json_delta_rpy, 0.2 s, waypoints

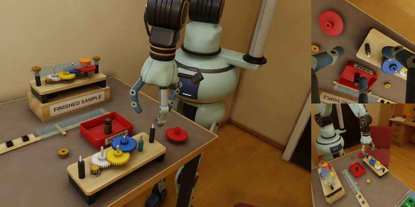R 445 128 130, 0 0 -100, 99 -17 0, 74, tips 0 -45 146, 39 22 146, -39 23 146. Base. Camera 902 434 452, -73 -49 -48, -60 80 10

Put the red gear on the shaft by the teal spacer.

{"arm": {"position": {"x": -53.6, "y": 11.0, "z": -4.6}, "rotation": {"roll": 0.0, "pitch": 0.2, "yaw": -15.5}, "grip": 0.53, "thumb": {"thumb_x": 0.0, "thumb_y": -0.5, "thumb_z": 0.0}, "index": {"index_x": 0.5, "index_y": 0.5, "index_z": 0.0}, "middle": {"middle_x": -0.1, "middle_y": 0.2, "middle_z": 0.0}}}
